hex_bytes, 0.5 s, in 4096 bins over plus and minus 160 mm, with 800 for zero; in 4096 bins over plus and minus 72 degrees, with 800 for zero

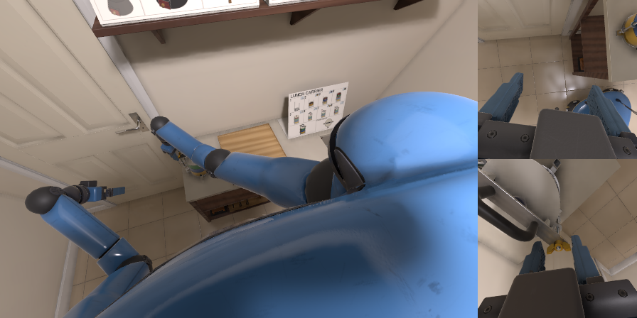R -315 733 448, 0 100 0, -32 0 -95, 40. L -536 657 226, -1 90 43, 100 0 2, 94. Base. Camera 935, 0 87 50, 100 0 0

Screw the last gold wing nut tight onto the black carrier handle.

8048067FB7FD8013C0926800800800800800800000800800800
